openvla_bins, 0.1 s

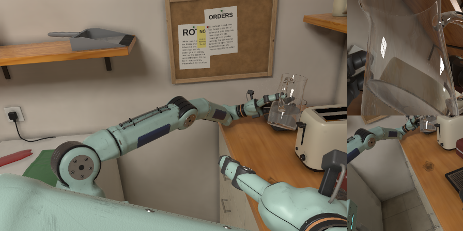R 172 110 444, 13 -7 99, 94 34 -10, 152, tips 0 -92 177, 15 90 178, -15 90 178. L 464 -65 1141, 80 -23 -55, -59 -18 -78, 100, tips 0 65 176, 15 -56 178, -15 -59 178. Camera 642, -8 -90 -43

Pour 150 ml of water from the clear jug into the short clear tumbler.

128 128 128 128 128 128 255 128 128 128 128 128 128 128 128 128 129 129 130 116 125 136 142 128 128 128 128 128 128 128 128 128
